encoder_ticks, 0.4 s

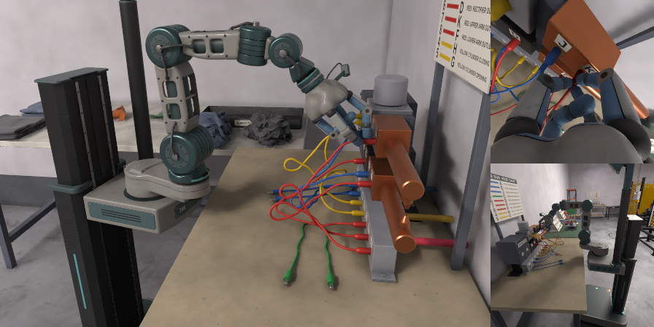R joints 14 -14 -13 111 -8 42 88, 653 -1 275, 64 10 -77, 16 -99 0, 3, tips 0 -13 158, 23 0 157, 0 9 156, 23 0 98. Torso joints 555. Base. Camera 757 -962 601, -34 86 -38, 93 36 -2
2203,1890,1902,3309,1961,2525,3053,3,0,-13,158,23,0,157,0,9,156,23,0,98,555,0,0,2048

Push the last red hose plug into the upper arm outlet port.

2201,1890,1899,3311,1963,2530,3054,27,0,-27,157,32,0,157,0,22,158,23,0,99,555,0,0,2048
